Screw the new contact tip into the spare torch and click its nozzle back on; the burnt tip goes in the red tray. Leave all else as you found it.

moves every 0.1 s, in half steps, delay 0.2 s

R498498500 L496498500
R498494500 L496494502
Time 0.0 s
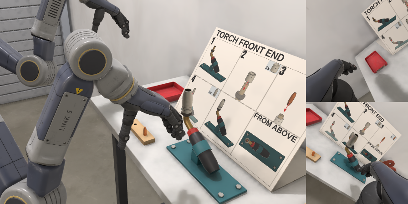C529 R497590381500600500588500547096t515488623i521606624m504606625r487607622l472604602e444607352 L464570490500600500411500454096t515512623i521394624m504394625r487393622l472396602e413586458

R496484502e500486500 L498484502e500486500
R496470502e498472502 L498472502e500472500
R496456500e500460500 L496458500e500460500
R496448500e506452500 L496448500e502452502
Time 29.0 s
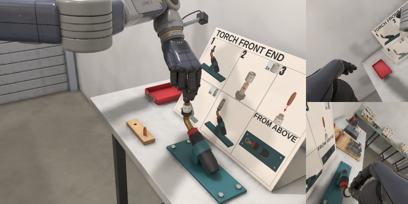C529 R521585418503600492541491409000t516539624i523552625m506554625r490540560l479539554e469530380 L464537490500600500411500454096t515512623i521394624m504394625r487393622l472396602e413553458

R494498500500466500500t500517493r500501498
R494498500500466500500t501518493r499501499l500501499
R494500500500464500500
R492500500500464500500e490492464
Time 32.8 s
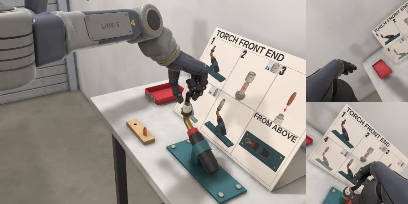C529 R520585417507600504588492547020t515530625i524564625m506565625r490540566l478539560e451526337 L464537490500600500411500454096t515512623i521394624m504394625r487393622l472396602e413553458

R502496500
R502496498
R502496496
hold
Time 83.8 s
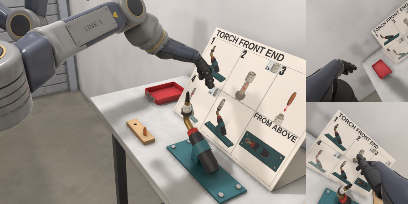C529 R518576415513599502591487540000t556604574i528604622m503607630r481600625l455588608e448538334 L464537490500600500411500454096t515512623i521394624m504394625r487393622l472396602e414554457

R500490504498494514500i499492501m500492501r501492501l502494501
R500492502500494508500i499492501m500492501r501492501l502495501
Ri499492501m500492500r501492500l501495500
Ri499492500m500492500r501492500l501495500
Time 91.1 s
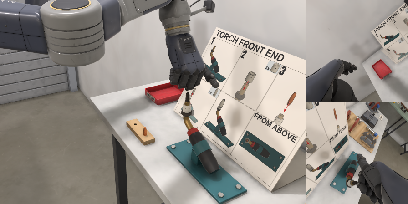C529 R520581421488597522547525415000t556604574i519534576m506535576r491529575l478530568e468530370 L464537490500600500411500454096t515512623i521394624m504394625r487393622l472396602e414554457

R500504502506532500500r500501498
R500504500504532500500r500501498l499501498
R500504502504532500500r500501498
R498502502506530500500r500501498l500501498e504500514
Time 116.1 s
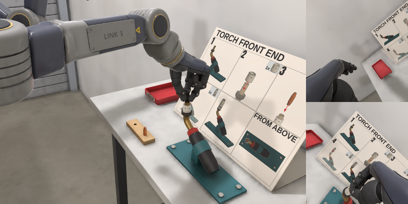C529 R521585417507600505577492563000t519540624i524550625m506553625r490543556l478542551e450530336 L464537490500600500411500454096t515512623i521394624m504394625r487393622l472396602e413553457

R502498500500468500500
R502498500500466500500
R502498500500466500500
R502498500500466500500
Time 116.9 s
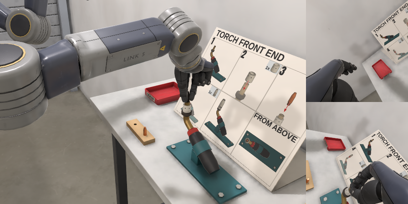C529 R521585417504600508540492591000t519540624i524550625m506552625r490543556l478542551e452540339 L464537490500600500411500454096t515512623i521394624m504394625r487393622l472396602e414554457

R500498502500468500500
R500498502500468502500
R500498502500466502500
R500498502500466500500e528488540
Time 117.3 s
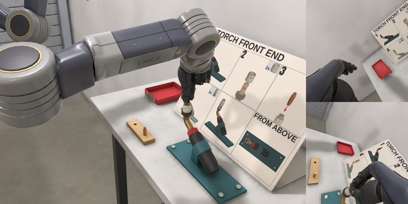C529 R521585417502600509512491599000t519540624i524550625m506552625r490543556l478542551e455542344 L464537490500600500411500454096t515512623i521394624m504394625r487393622l472396602e414554457

R502498500500468500500
R500498500500468500500
R500498502500468500500
R500498502498474500500
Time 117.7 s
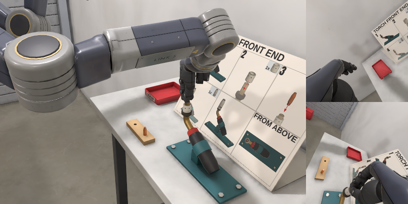C529 R521585417499600509490491599000t519540624i524550625m506552625r490543556l478542551e460540351 L464537490500600500411500454096t515512623i521394624m504394625r487393622l472396602e414553457

R498498502500480500500
hold
hold
hold
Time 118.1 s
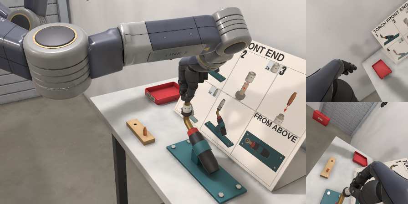C529 R521585417498600509470491595000t519540623i524550625m506552625r490543556l478542551e464539359 L464537490500600500411500454096t515512623i521394624m504394625r487393622l472396602e414553457

Rt497509496i498495497m500496497l500500501
Rt497501499i500503499m501503499r500500503
Rt496491501i501512501m501510500r500498505l501499504
Rt496488501i500514500m501512500r500497508l501498505
R496496504t497488501i499513500m500511501
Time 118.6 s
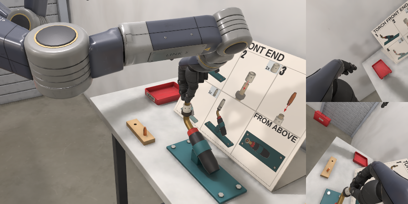C529 R521585417498600508469491595000t519540623i524552625m506554625r490543557l478542552e464539359 L464537490500600500411500454096t515512623i521394624m504394625r487393622l472396602e414553457

Rt499494500i499506499m500505500r500499505
Rt500498500i500502500m500501500r500500502l500500502
Ri500499500
Rr500500501l500500502
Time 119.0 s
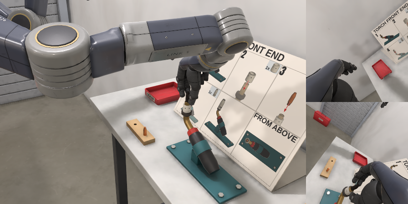C529 R522585417498600508470491595022t515529624i524566625m506566625r490540564l478540556e464539359 L464537490500600500411500454096t515512623i521394624m504394625r487393622l472396602e414553457

hold
R496498502498504500500
R496498502498510500500
R496498502500520500500l501499501
R494498500500530500500
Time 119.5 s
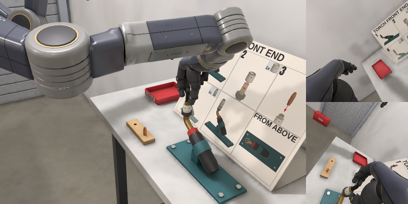C529 R522585417497600508471492595023t515528624i524565625m506566625r490540566l478540559e464539359 L464537490500600500411500454096t515512623i521394624m504394625r487393622l472396602e414553457

R494498500500536500500e478506458
R496498502500536498500
R496498502500536498500
R496498502502536500500
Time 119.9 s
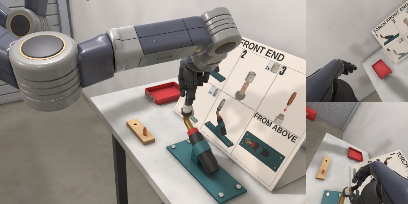C529 R521585417499600508491492599023t515528624i524565625m506566625r490540566l479539560e460541351 L464537490500600500411500454096t515512623i521394624m504394625r487393622l472396602e414554457

R496498502502536500500e480498470
R494498500500536500500
R494496500500536500500
R496498502500536498500
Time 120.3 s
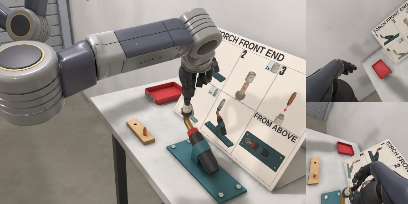C529 R521585417501600508519491598023t515528624i524565625m506566625r490540566l479539560e455541344 L464537490500600500411500454096t515512623i521394624m504394625r487393622l472396602e414553457

R498498502500536498500
R496498502500536500500e492478486
R496498502500536500500
R496498502500536500500
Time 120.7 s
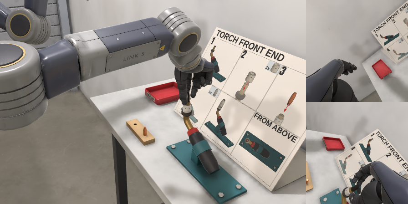C529 R521585417504600508545491589023t515528624i524565625m506566625r490540566l479539560e451539338 L464537490500600500411500454096t515512623i521394624m504394625r487393622l472396602e414553457

R496498502500536500500e498462494
R496498504500536500500
R494498504500536500500
R496498504500536500500
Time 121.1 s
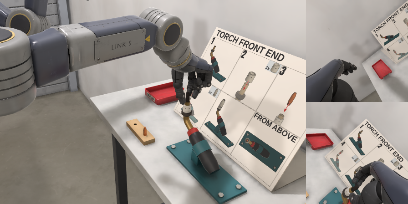C529 R521585418506600506567492574023t515528624i524565625m506566625r490540566l479539560e450532336 L464537490500600500411500454096t515512623i521394624m504394625r487393622l472396602e414554457

R496498502500536500500
R496498502500538500500
R496498502500538500500
R496498502500536500500e516488520
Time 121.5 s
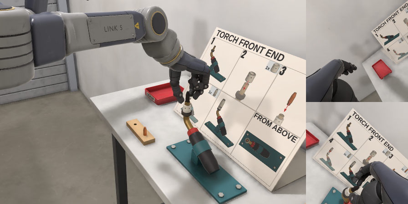C529 R521585418507600504584492553023t515528624i524565625m506566625r490540566l479539560e451525337 L464537490500600500411500454096t515512623i521394624m504394625r487393622l472396602e414554458

R496498502500536500500
R496498502500538498500
R496498504500536498500
R498498504500536500500e522496532
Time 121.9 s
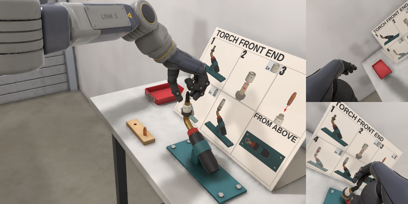C529 R521584418508600502596492527023t515528624i524565625m507566625r490540566l479539560e454523340 L464537490500600500411500454096t515512623i521394624m504394625r487393622l472396602e414553457

R498498502500536500500
R496498502500536500500
R496498504500536500500
R496498504498536500500
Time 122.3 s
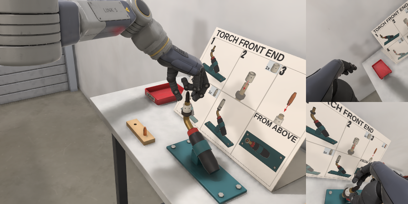C529 R521585418509600500600491500023t515528624i524565625m507566625r490540566l479539560e458522346 L464537490500600500411500454096t515512623i521394624m504394625r487393622l472396602e414554457

R496498502498536500500e522498544
R498498502500536500500
R498498502500536500500
R498498502500536500500
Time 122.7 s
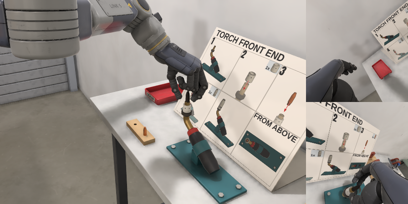C529 R521585418509600498596491473023t515528624i524565625m506566625r490540566l479539560e462523354 L464537490500600500411500454096t515512623i521394624m504394625r487393622l472396602e414554457

R498498502500536500500e516500544
R498500500500536500500
R498498500498536500500
R498498502498536500500
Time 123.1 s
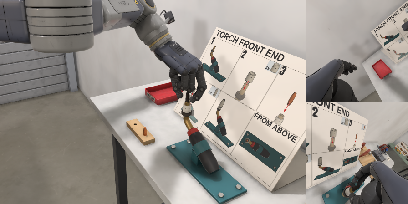C529 R521585419508600496585491447023t515528624i524565625m506566625r490540566l479539560e466524363 L464537490500600500411500454096t515512623i521394624m504394625r487393622l472396602e414554457

R498498502500536500500
R498498500500536500500
R498498500500536500500
R498498502500536500500e506504542
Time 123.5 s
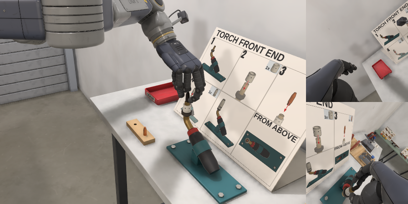C529 R521585419506600494569491428023t515528624i524565625m507566625r490540566l479539560e468526371 L464537490500600500411500454096t515512623i521394624m504394625r487393622l472396602e414554457

R498498502500532500500
R498498500498524500500
R498500500498514500500
R498498500500506500500
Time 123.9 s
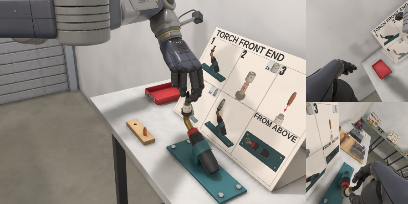C529 R521585419504600492545491411023t515528624i524565625m506566625r490540566l479539560e469527379 L464537490500600500411500454096t515512623i521394624m504394625r487393622l472396602e414554457

hold
hold
hold
hold
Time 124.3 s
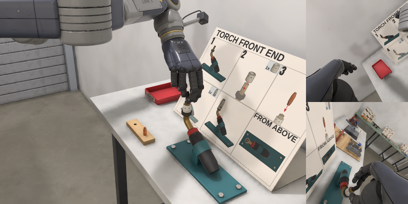C529 R521585418503600492539491408023t515528624i524565625m506566625r490540566l479539560e469528381 L464537490500600500411500454096t515512623i521394624m504394625r487393622l472396602e414554457

hold
R498498502
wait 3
R496498500t500505500i500496500m500496500
R494498500
Rm500496500
Rt500504500i500496500m500495500
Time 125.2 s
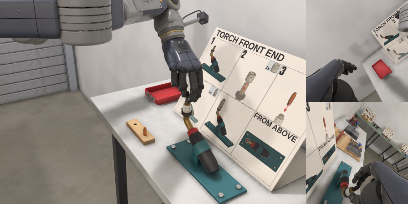C529 R522585419503600492539491408021t515529624i524565625m507565625r490540566l479539560e469528381 L464537490500600500411500454096t515512623i521394624m504394625r487393622l472396602e414554457

Rt500504500i500496500
Rt500504500i500496500m500495500
Rt500504500i500496500m500495500
R496498500500498498500t500504500i500496500m500498500
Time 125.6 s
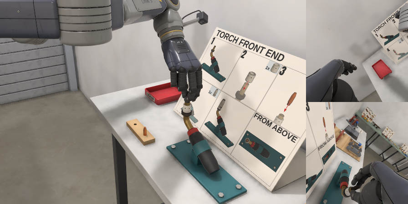C529 R521585418503600492539491408009t515535624i524559625m507559625r490540566l479539560e469528381 L464537490500600500411500454096t515512623i521394624m504394625r487393622l472396602e414554457

R496496502500492498500t500504500i500496500m500501500
R496496502500484500500t500499500i500495500
R496498500500476500500t500501499i500498500m500498499
R496498500500468500500t500506498i499498499m499494498r500500499l500500499
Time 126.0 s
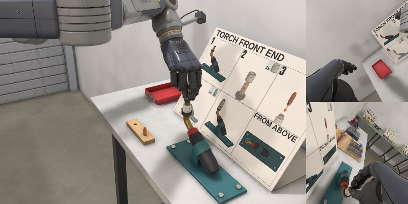C529 R521585419504600492543491410003t515538625i524555625m507558626r490540566l479539560e469527380 L464537490500600500411500454096t515512623i521394624m504394625r487393622l472396602e414554457

R496498500500464500500t501512496i498497498m499493497r500500497l500500497
R496496500500464500500t500511497l501500497e494486468
R494496500500464500500m500495498r500500497
R494496498500464500500t500509497r500500497l501501497
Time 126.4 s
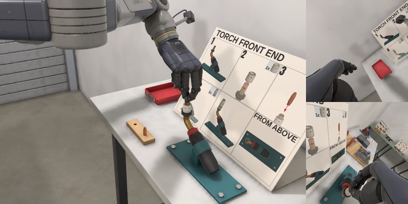C529 R521585419506600493563491423000t516539624i523553625m506556625r490540565l479539558e468527373 L464537490500600500411500454096t515512623i521394624m504394625r487393622l472396602e414554457

R496496498500464500500t499509497i499495498
R498496498500464498500t499510496m500494497r500500497
R498496498500464498500t499512495i499494497r500500497l500500498e488492466
R498496500500464500500t499513495m500494497l500500498
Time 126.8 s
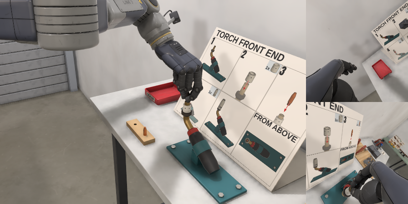C529 R521585418507600495580491441000t517540624i523554625m506556625r490540562l479540555e466524365 L464537490500600500411500454096t515512623i521394624m504394625r487393622l472396602e414553457

R498496500500464500500i499495498r500501497l500500498
R498496498500464500500l500501498
R498496498500464500500e482492464
R498496498502464498500
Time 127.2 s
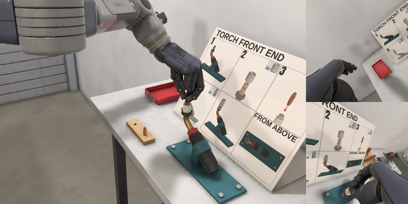C529 R521585418508600497594491468000t516540624i523552624m506556625r490540558l479540552e463523357 L464537490500600500411500454096t515512623i521394624m504394625r487393622l472396602e414553457

R498496500502464498500t498513495r500501499l500501499
R498496500500464500500
R500496500500464500500
R500496500500464500500i499496499r499502499e482496474
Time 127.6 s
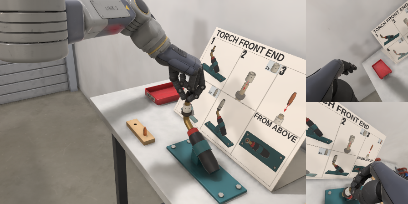C529 R521585418509600500599491495000t516540624i523552624m506556625r490541557l478541551e459523348 L464537490500600500411500454096t515512623i521394624m504394625r487393622l472396602e414554457

R500496500500464500500
R500496500500464500500
R500496500502464500500
R500496500502464500500
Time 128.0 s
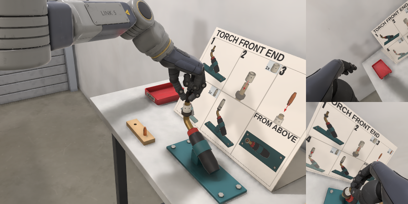C529 R521585418508600501598492520000t516540624i523552625m506556625r490543556l478542550e455522342 L464537490500600500411500454096t515512623i521394624m504394625r487393622l472396602e414554457

R500496500500464500500e488504484
R500496500500464500500t497513495i499497498
R500498500500464500500
R500496500502464500500e494518492 Le500500498
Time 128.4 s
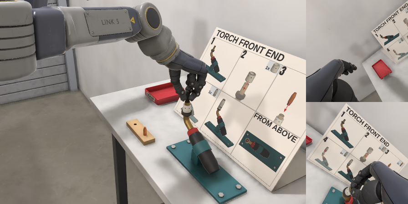C529 R520584418507600503587492549000t516540624i523552625m506556625r490543556l478542550e452524338 L464537490500600500411500454096t515512623i521394624m504394625r487393622l472396602e414553457

R500496500502464500500
R500496500500464500500
R500496502500464500500
R502496502502464500500
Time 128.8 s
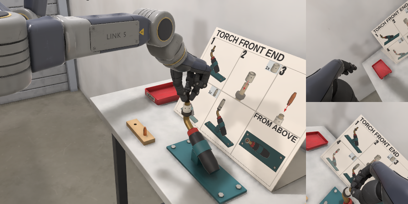C529 R520585417506600506571492570000t516540624i523553624m506556625r490543556l478542550e450527336 L464537490500600500411500454096t515512623i521394624m504394625r487393622l472396602e413553457

R502496502502464500500
R502496502500464500500e514520518
R502494502500464500500
R502494502502464500500t496513495i500497499
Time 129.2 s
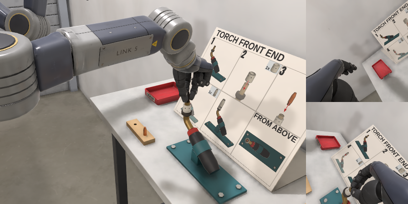C529 R521585417504600507549492587000t516540624i523553624m506556625r490543556l478542550e451535337 L464537490500600500411500454096t515512623i521394624m504394625r487393622l472396602e413553457

R502494502502464500500
R500494502500464500500
R500494504500462500500
R502496504500462500500e526498540
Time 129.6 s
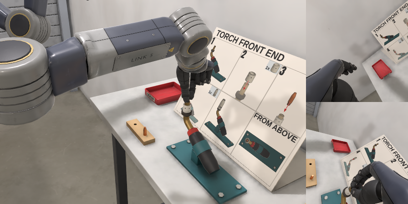C529 R521584417502600508527492596000t516540624i524553624m506556625r490543556l478542550e454539341 L464537490500600500411500454096t515512623i521394624m504394625r487393622l472396602e414553457

R502494504502464500500
R500494504500464500500
R502494504500464500500
R502494504500464502500
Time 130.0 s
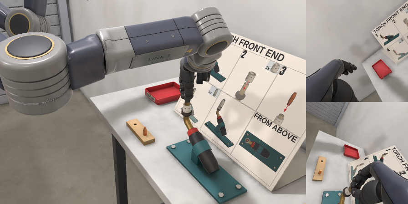C529 R521584417500600508496492600000t516540624i524553624m506556625r490543556l478542550e458540348 L464537490500600500411500454096t515512623i521394624m504394625r487393622l472396602e413553457

R500496506500472502500
R498496506500480500500
R498496506502488500500
hold
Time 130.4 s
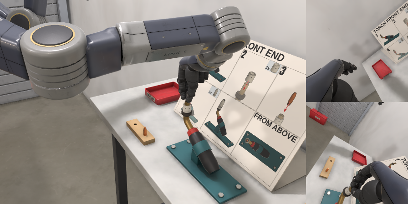C529 R521584417498600508474492596000t516541624i524553625m506556625r490543556l478542550e463538357 L464537490500600500411500454096t515512623i521394624m504394625r487393622l472396602e413553457

R496496506500500500500
hold
Rt496512495m499493496
Rt497509497i499498500m500494498
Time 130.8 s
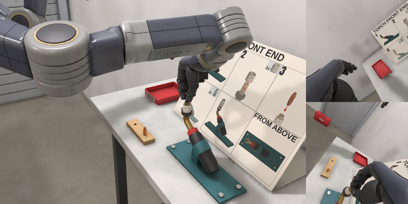C529 R521584417498600508469492595000t515541624i524553625m506556625r490543556l478542550e464538359 L464537490500600500411500454096t515512623i521394624m504394625r487393622l472396602e413553457

Rt499503499i500499500m500498499
R498496506t500499500i500501500m500501500
Rt500498500i500502500m500502500
Rt499497500i500504500m500504500
Rt499497500i500504500m500505500
Rt499491500i500509500m500507500r500498504l500499503
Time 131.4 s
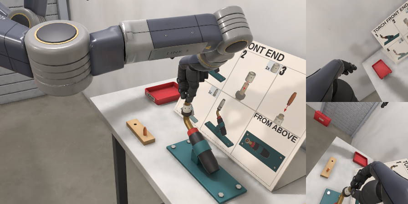C529 R522584417498600508469492595004t516538624i525556625m506557625r490543556l478542550e464538360 L464537490500600500411500454096t515512623i521394624m504394625r487393622l472396602e413553457

Rt500491500i499509500r500499504
Rt500494500i499506500r500498507l501498506
Rr500500504l500499503
Rr500500504
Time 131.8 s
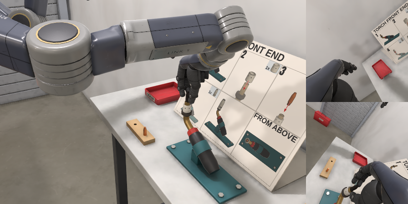C529 R522584417497600508469491595020t515529624i524565625m506565625r490542559l478541553e464538360 L464537490500600500411500454096t515512623i521394624m504394625r487393622l472396602e413553457

Rr500500502l500500502
Rr500500502
R496498500500508500500r500500502
R494496500500516500500l501500502e494498480
R494496500500526500500r500499501
